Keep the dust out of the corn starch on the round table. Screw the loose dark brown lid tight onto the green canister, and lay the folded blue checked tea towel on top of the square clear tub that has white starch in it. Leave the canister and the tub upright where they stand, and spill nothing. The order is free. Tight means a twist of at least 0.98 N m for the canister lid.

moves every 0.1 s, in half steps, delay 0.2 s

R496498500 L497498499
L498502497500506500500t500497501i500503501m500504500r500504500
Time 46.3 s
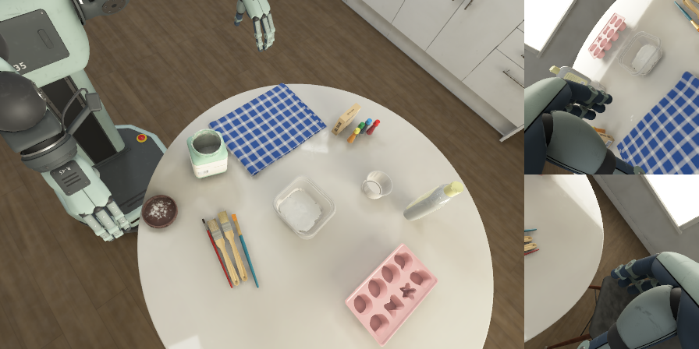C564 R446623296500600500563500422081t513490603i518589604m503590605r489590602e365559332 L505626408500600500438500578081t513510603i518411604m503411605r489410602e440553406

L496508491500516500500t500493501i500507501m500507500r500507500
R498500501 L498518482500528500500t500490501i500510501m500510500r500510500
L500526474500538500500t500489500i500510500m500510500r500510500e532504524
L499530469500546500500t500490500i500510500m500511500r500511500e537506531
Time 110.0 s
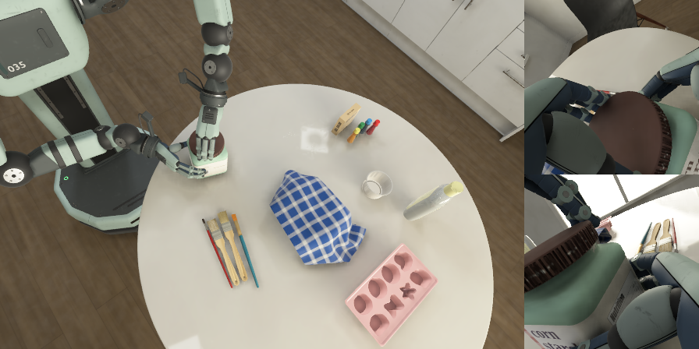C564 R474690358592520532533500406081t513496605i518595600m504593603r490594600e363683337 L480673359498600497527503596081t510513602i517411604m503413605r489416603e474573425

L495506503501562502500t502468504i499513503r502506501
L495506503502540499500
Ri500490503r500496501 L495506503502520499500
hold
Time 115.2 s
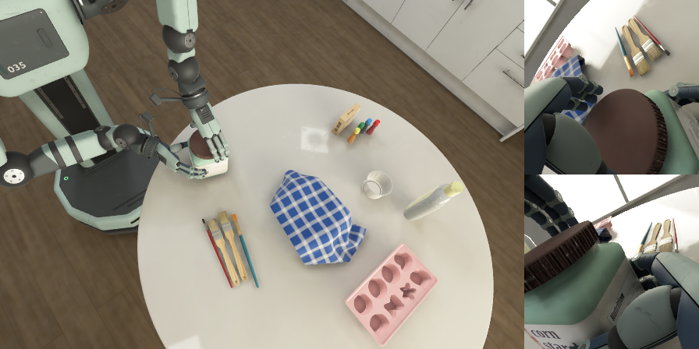C564 R475690357592521532533500406081t513496605i518595600m504594603r490594600e364683337 L480674358500600497429502571081t513524596i517398596m504397598r489397594e462564410

L502496499499414498500
L502498499500412500500
L501498502500414500500e460522438
L499498503499430498500
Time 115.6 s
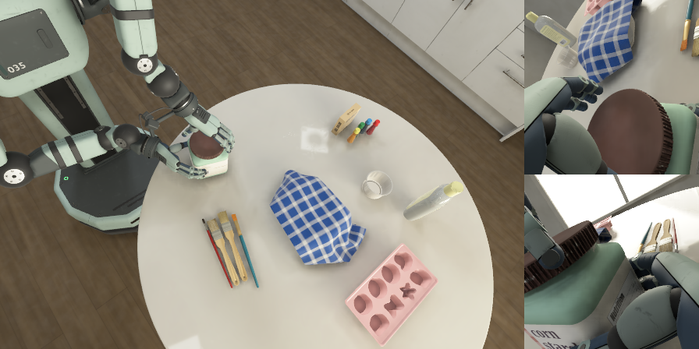C564 R475690357592521532533500406081t513496605i518595600m504594603r490594600e364683337 L481673358502600498401502516081t513524596i517398596m504397598r489397594e445564389

L499498503499450498500
L498500501500472500500
L498500501
hold
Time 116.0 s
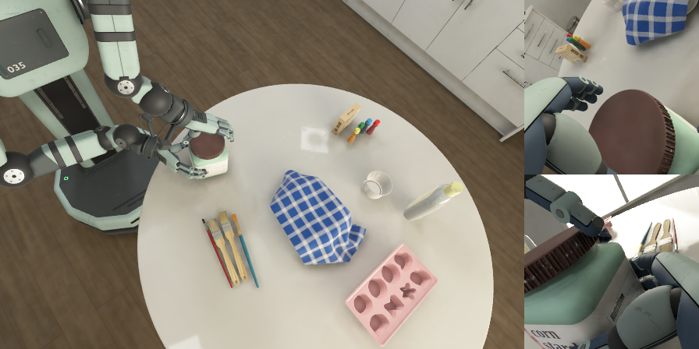C564 R475690357592521532533500406081t513496605i518595600m504594603r490594600e364682337 L482673358503600499403503476081t513524596i517398596m504397598r489397594e442567383

hold
L498502497502500503500t500497503i500504503m500505503r500504502
Rt498524501i500492503m499489502 L498504494503500505500t500495503i500505504m500506504r500505503
Li500506504m500506504r500505503
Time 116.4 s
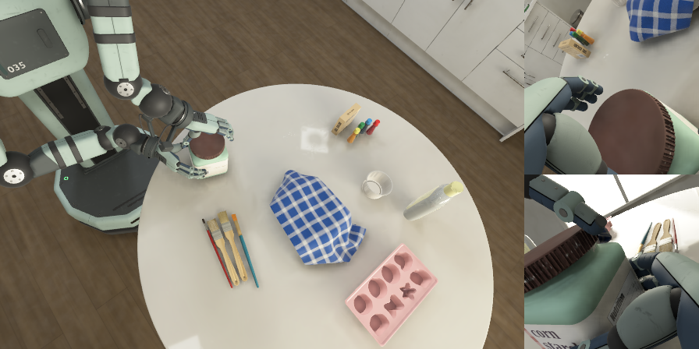C564 R475690357592521532533500406081t513496605i518595600m504594603r490594600e364682337 L481674358502600499403502476081t513523597i517398597m504398598r489398595e442567383

L500498500501500502500i500507504m500506503r500504503
Lt500498501i500508504m500506503r500504503
Lt500498501i500507504m500506503r500504503
Lt500498501i500506502m500505502r500505503
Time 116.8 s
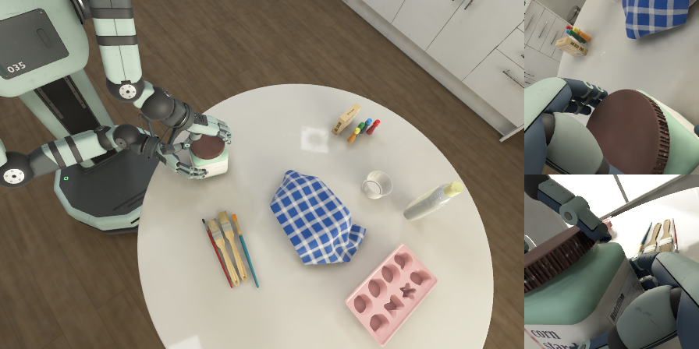C564 R475690357592521532533500406081t513496605i518595600m504594603r490594600e364682337 L482674357500600501403500476081t513518599i517407602m504406603r489404599e443568383

Lt500497502i501500500m500505501r500506502
Lt500496502m500505500r500506501
Lt500495502m500505500r500505501
Lt500496502m500501500r500505500
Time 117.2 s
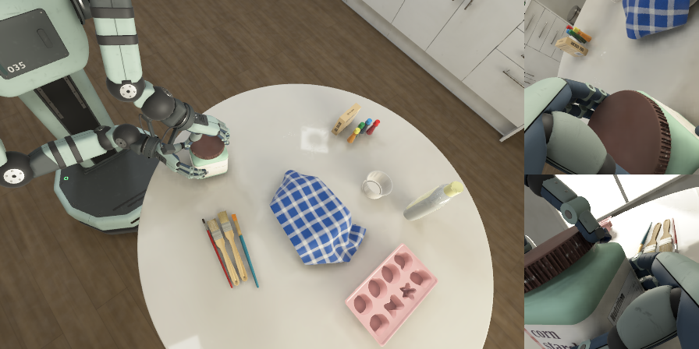C564 R475690357592521532533500406081t513496605i518595600m504594603r490594600e364682337 L482674358500600501403500476081t513515601i518409603m504412605r489411602e443568383

Lt500489503i499506502m500505501
Lt500477504i499513503m500509501r500502500
Lt500468503i499517504m500512501r500506501
Lm500512501r501507501
L498500501m500513501
Lt498472502
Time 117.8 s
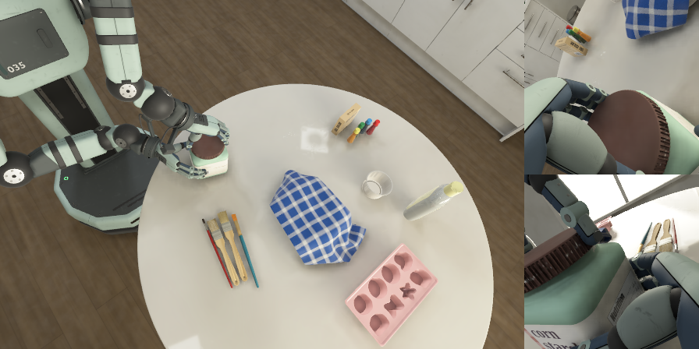C564 R475690357592521532533500406081t513496605i518595600m504594603r490594600e364682337 L481674357500600500403500476081t514510603i518410604m503412605r489414602e443568383

Lt497473502i500517503m501514501
L499502503500504500500
L498502501500518500500
L498502501502534499500
L498502501502556499500t496472502i499515504
L497502502500572500500
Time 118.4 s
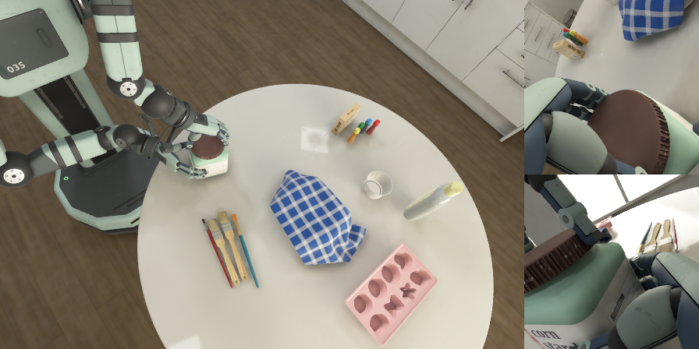C564 R475690357592521532533500406081t513496605i518595600m504594603r490594600e364682337 L481674357499600500402499481081t514511603i518411604m503411605r489414602e443567384

L497504502499578498500
L497504502499580498500t495473502i500517504
Ri499492503m500489502r501492503 L495504503500582500500
L495506503500580500500
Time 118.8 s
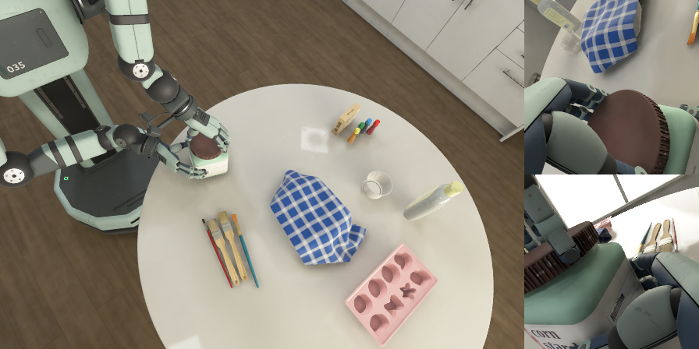C564 R475690357592521532533500406081t513496605i518595600m504594603r490594600e364682337 L481674357499600500404499529081t514511603i518410604m503411605r489414602e448563392

L498506504499564498500
Rr500490503 L497504502499546498500e550520566
L497504502502540499500t494474502m501514501r501508502
L497504502500540500500
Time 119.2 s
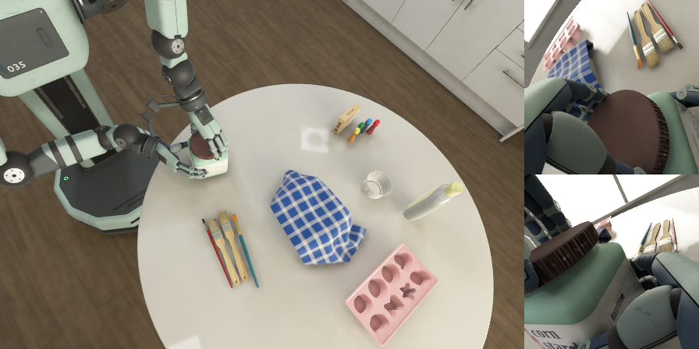C564 R475690357593521532533499405081t513496605i517595600m504594603r490594600e364683337 L480674358500600500436500577081t514511603i518410604m503411605r489414602e464565413

L497506502500538500500
L498506504500538500500
L498506504500538500500
L498506504500538500500
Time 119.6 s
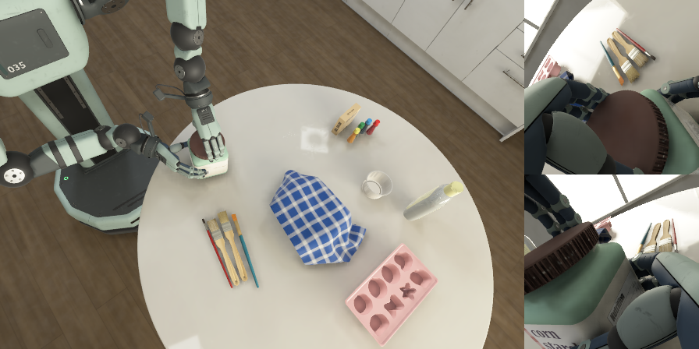C564 R475690357593521532533499405081t513496605i517595600m504594603r490593601e364683337 L480674358500600500460500592081t512510603i518410604m503411605r489414602e470568423

L498506504500538500500
L498506501500538500500
L497506502501540502500t496475502m502515501r501507501
R498498501500500500500 L497498499500488500500
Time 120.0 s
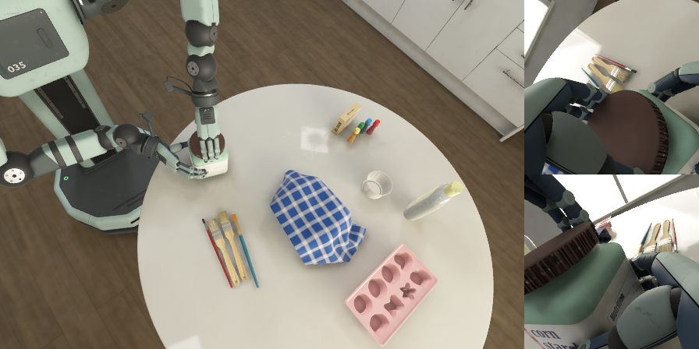C564 R475690357593521532533499405081t513496605i517595600m504594603r490593601e364683337 L480674358501600500483500599081t513510603i518410604m503411605r489414602e472570427

Lt491475502
R497500499
hold
Lt498475502i498516503
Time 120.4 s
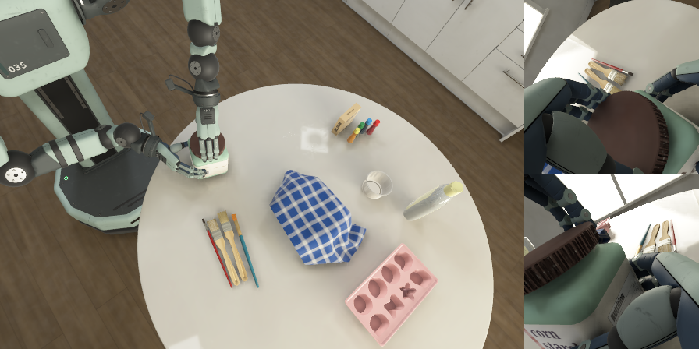C564 R475690357593521531532499405081t513496605i517595600m504593603r489593601e364683337 L480673358500600500484500599081t510511603i519411604m504411605r489414602e472570427

L498502501499504498500
L498504501499514498500
L498506501500520500500t499475502
L498508501500522500500
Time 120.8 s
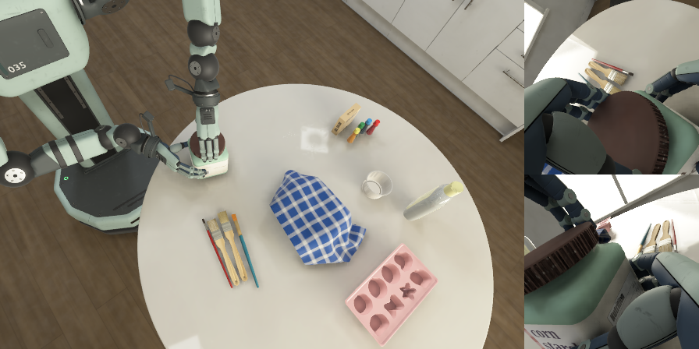C564 R475690357593521531532499405081t513496605i517595600m504593603r489593601e364683337 L480673358501600500487500599081t511511603i518411604m504411605r489414602e472571427

L497508502498522501500
L497508502498520501500t491475502r502507501
L495508503500516500500
Rt497524501i501493502 L495508503500512500500t486476502i500517504
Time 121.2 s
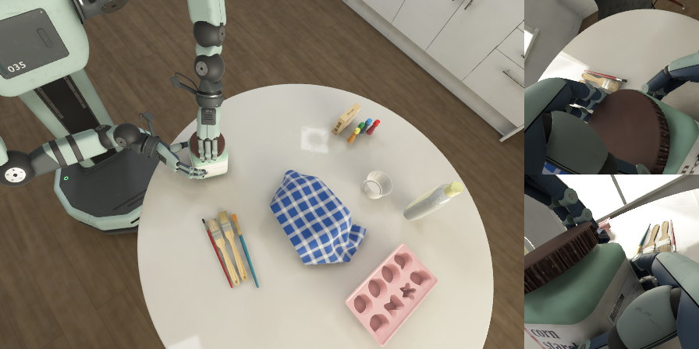C564 R475690357593521530531499405081t513496605i517595600m504593603r489593601e364683338 L481674358501600499500501600081t519510603i517410603m502411605r488415602e474572428

L494508502501510502500t485476501m504515501r503506501
L495508503501510502500t484475501
L495508503500510500500t483475501
L495508503498510501500t482476501m505515501
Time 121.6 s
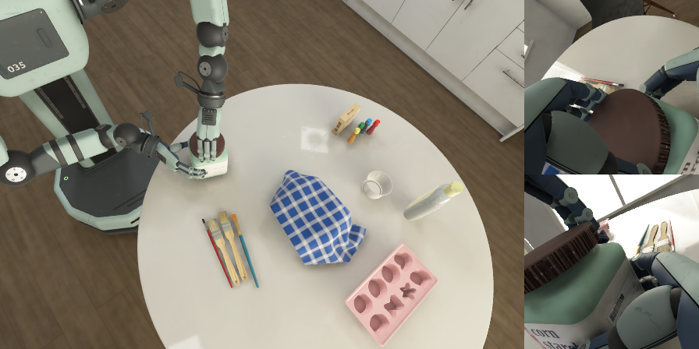C564 R475690357593521530531499405081t513496605i517595600m504594603r489593601e364683338 L481674358501600500505500600081t518510603i517410603m501412605r488416602e474572428

hold
L495508503501510502500t483476500r504506501
hold
L495508503500510500500
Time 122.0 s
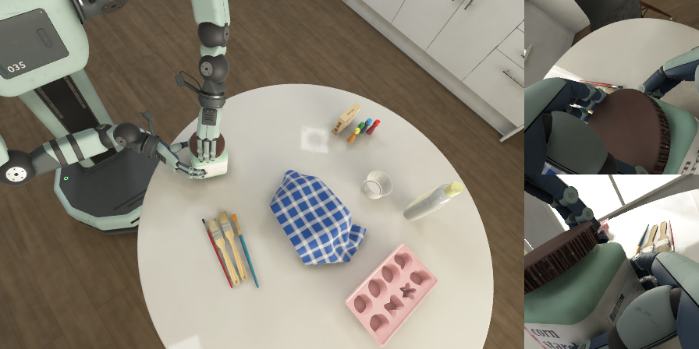C564 R475690357593521530530499405081t513496605i517595599m504594603r489593601e364683338 L481674358501600499507501600081t515511603i518410603m502411605r488415602e474572428

L495508503500512500500
hold
L495508503501510502500
L495508503501512502500
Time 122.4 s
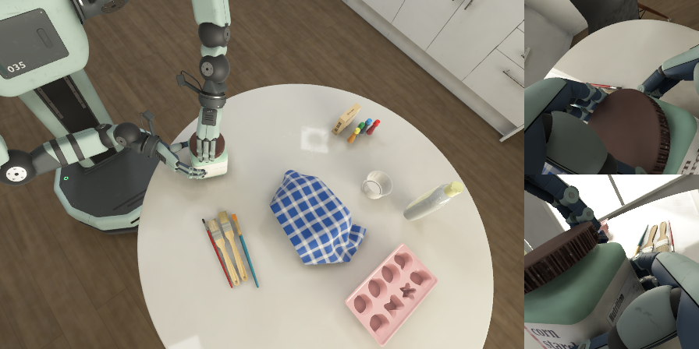C564 R475690357593521529530499405081t513496605i517595599m504594603r489593601e364683338 L481674358501600499510501600081t514510603i518410603m502411605r489415602e474573428

hold
L495508503500510500500
R498500501500500500500 L498500501500500500500
hold
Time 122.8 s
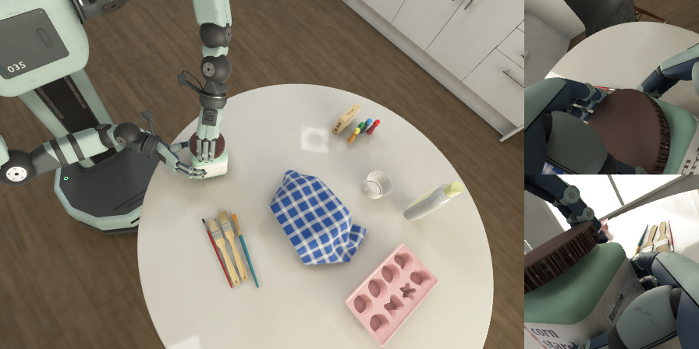C564 R475690357593521529530499405081t513496605i517595599m504594603r489593601e364683338 L481674358501600499512501599081t514510603i518410603m502411605r489415602e474573428

hold
L497500499
Rt496524501i501493503m501488502
hold
R497498499 L497502499500508500500
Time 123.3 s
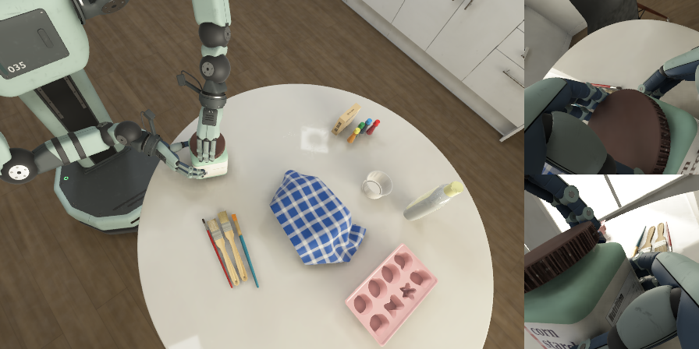C564 R475691357594521527528499404081t513496605i518595599m504594603r489593601e365683339 L481673358501600500509500600081t512510603i519410604m503411605r490414602e474572428

L498504501500512500500
L498504501500514500500
L497506502500516500500i499518504m504516501r502507501
L497506502500514500500
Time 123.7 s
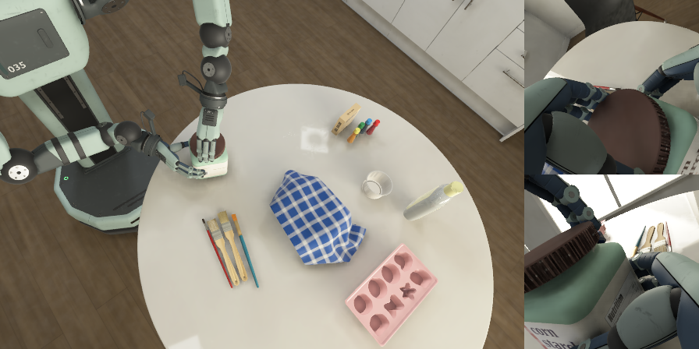C564 R475691357594522527528499404081t513496605i518595600m504594603r490593601e365683339 L481674358501600500513500599081t512510603i518410604m503411605r490415602e474573428

L497506502500514500500
L495506503
hold
Lt487477501m505516501r502507501
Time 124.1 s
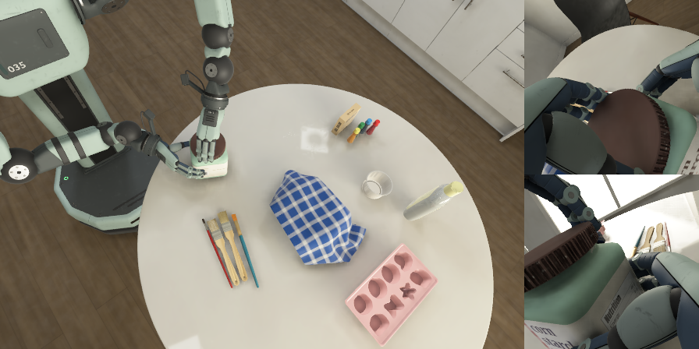C564 R475691357594522527528499404081t512496605i518595600m504594603r490593601e365683340 L481674358502600499517500598081t512510603i518410604m503411605r489415603e474573427

hold
R500500500
L495508503
R500502500 L495510503
L495510503501508502500
R500502500 L495512503501510502500
L494512506501512502500
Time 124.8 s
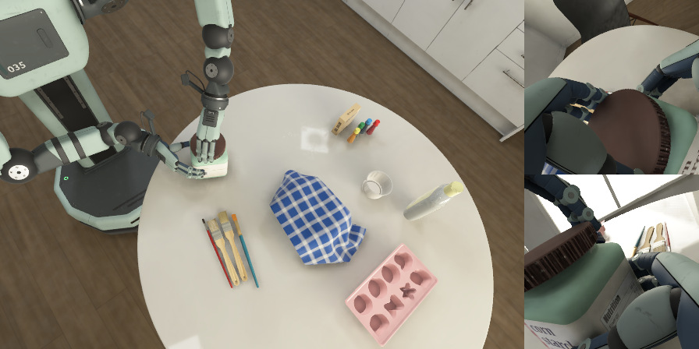C564 R474691357594521527528499404081t513496605i518594600m504593603r490593601e365683340 L481674358502600499518501598081t512511603i518410604m503412605r489415603e475573427

L494512506501516502500
L494512506501518502500
L494512506501516502500t488476501
L494512506501514502500
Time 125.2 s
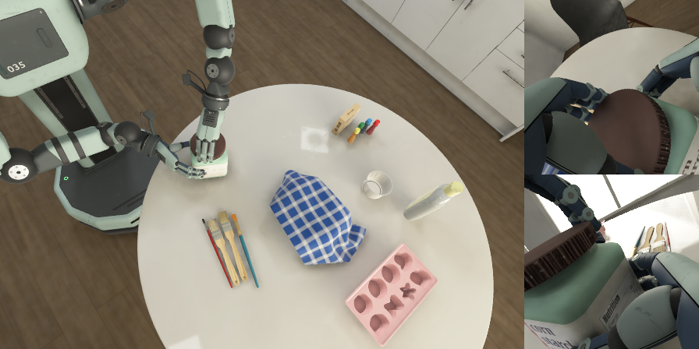C564 R474691357594521527528499404081t513496605i518594600m504593603r490593601e365683340 L481674358502600499522501598081t512511603i518411604m503412605r489416603e475574427

hold
hold
L500500500500500500500
hold
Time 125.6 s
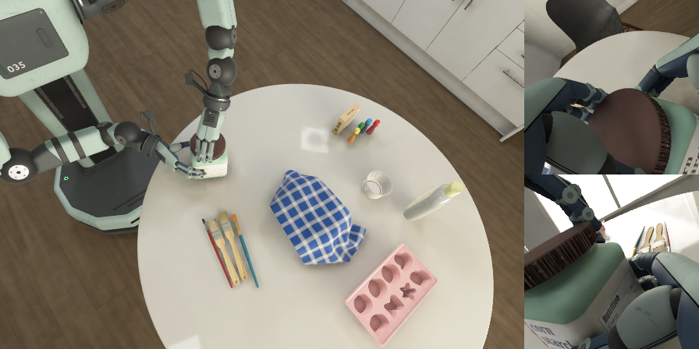C564 R474691357594521527528499404081t513496605i518594600m504593603r490593601e365683340 L481674358502600498525501597081t513511603i518410604m503412605r489416603e475574427

R500502500
hold
L497498499500500500500
Ri499493502m499488502r501492502
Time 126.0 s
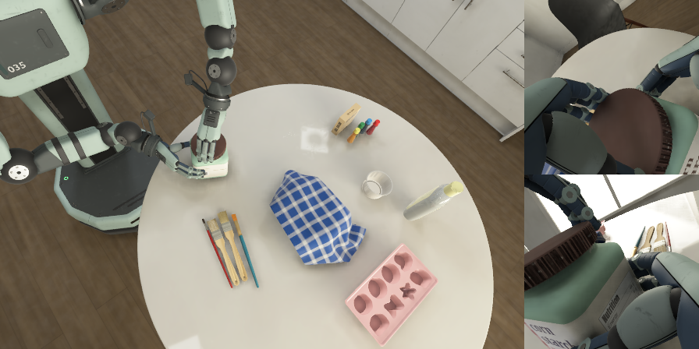C564 R475691357594521527528499404081t513496605i518594600m504593603r490593601e365683339 L482673358502600499522501597081t513511603i519410604m504412606r490416603e475573427

hold
hold
L498500501t490477501r501506501
Lt494487502i499510503m502508501r500503501
Lt499499500i500501500m500501500r500501500
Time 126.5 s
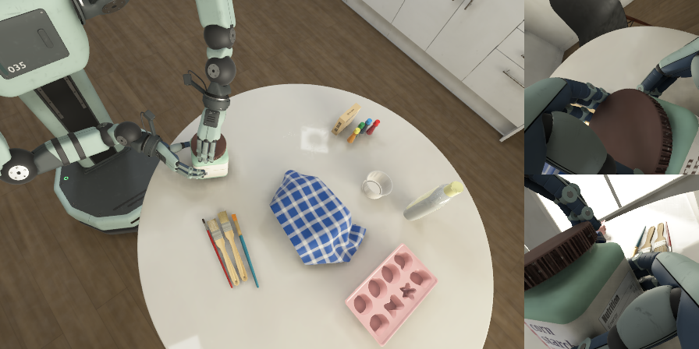C564 R475691357594521527528499404081t512496605i518594600m504593603r490593601e365683339 L482673358502600499521501598081t512511603i519411604m504412606r490415603e475573427

Lt500501500i500500499m500499500r500499500
hold
Lt498500500i500499500m501499500r501499500
Li500498500m501499499r500498500
Lt498502499i500496498m501495497r500495499
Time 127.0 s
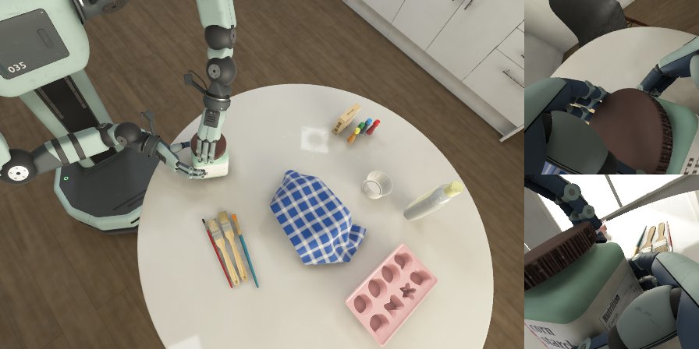C564 R475691357594521528529499404081t512496605i518594600m504593603r490593601e365683339 L482674358502600499522501598081t514514602i519410603m504410605r490414603e475573427

Rt498524501r500492502 Lt498507496i499492495m500491495r500490496
Lt497508495
Lt500504497m499497498r500493496
Lt501499500i499500500
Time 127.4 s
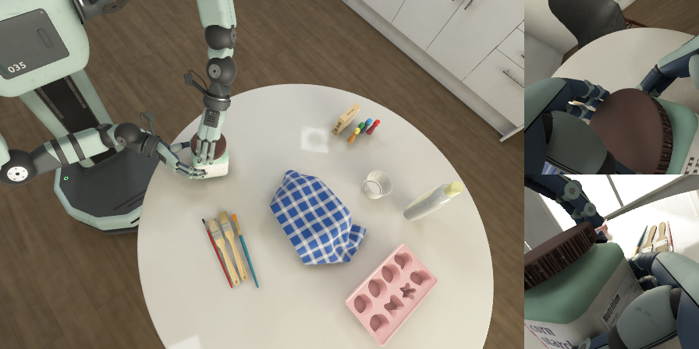C564 R475691357593521529530499404081t512496605i518594600m504593603r490593601e364683339 L482674358502600499522501597081t512517601i519405601m505405603r490409601e475573427

hold
Li500502501
Li500502501
hold
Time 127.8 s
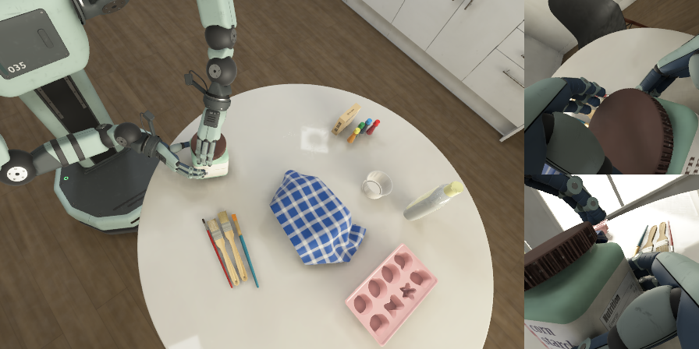C564 R475691357593521529530499405081t512496605i518594600m504593603r490593601e364683338 L482674358502600499522501597081t512519599i518402599m504402601r490402597e475573427

hold
Rt499513501i500497501m500493501r500496501 L492488503t498503498i500496498m500497498r500496498
Rt500501500i500499500m500499500r500499500 L487474506500502500500t499503497i500496497m500496497r500496497
Rt500499500i500501500m500501500r500501500 L490448507500504500500t500503498
R496502500i500501499m500501499r500501500 L493422504500504500500t502501499i500499499r500499499
Rt499500500i500501499m500501499r500501499 L494412502
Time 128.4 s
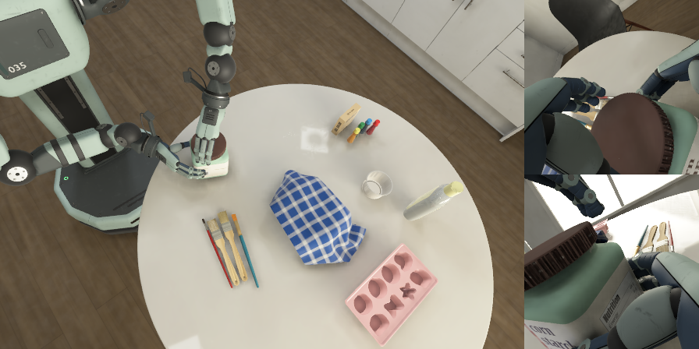C564 R475691357593521529530499405081t513494604i518595599m504594603r490593600e364683338 L481670358502600499523501597081t511522597i518400597m504399598r490399595e472570430

R494498502500502500500i500501499m500501499r500501499 L496416500t501500500
Rt500497499i500505497m500505497r500504497 L497436499
R496498500t500489496i500511493m499508495r500507495 L497458499
Rt500484492i500511493m499510493r500509493 L499478498
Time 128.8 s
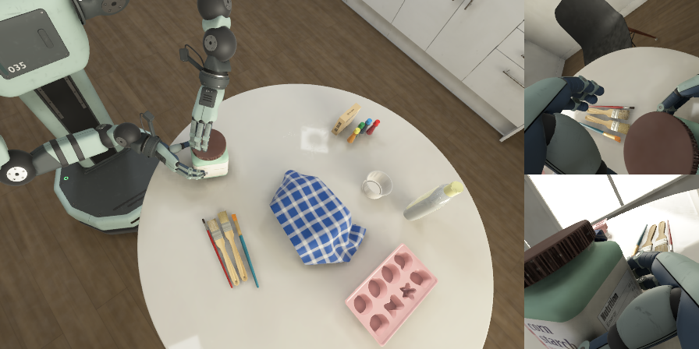C564 R474691357593521529529499404081t512493604i518596598m504596602r490595599e364683339 L480654359502600499525501597081t513522596i518399597m504398598r490398595e465564435

R496500498t503483490i500508495m499510493r500510493
R494498499t501489492m500506495
R496498500500502500500t499494495i499502498m500502498r500502499
R496498500m500499501
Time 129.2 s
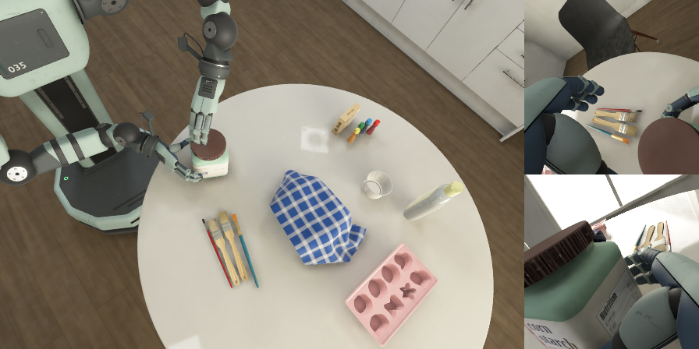C564 R474691357594521528529499404081t513478597i518608591m503607595r490605592e364683338 L480648358502600499525501597081t513522596i518399597m504398598r490398595e462562437

R490496499m500498502 L497498502
R476494492
R458490487
R436480482
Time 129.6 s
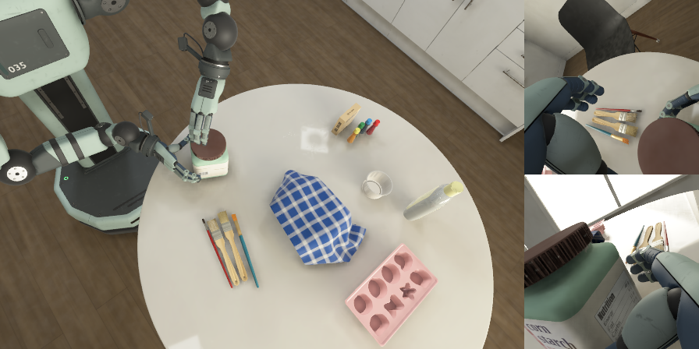C564 R473691357594522527528499404081t512472592i517610589m503608594r490607591e363683338 L480648359502600499525501597081t513522596i518399597m504398598r490398595e462562437

R418470477i500500501e440506463
R413462475i500499502e437504465
R421456477i500498502e443498468
R441462483i500497502
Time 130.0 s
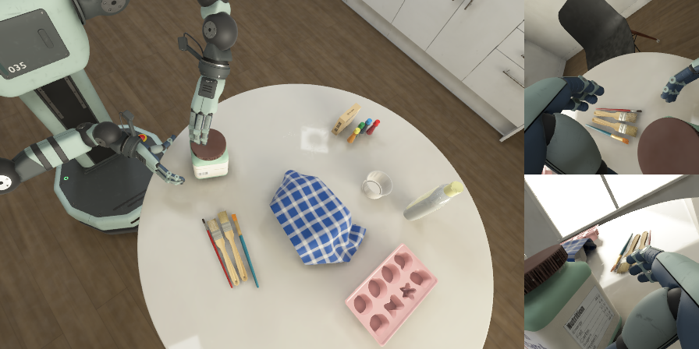C564 R460687353594522527528499404081t512472592i517610590m503607594r490607591e354684332 L480648359502600499525501597081t513522596i518399597m504398598r490398595e462562437

R460474490i500497502
R479486497
R492494498
hold
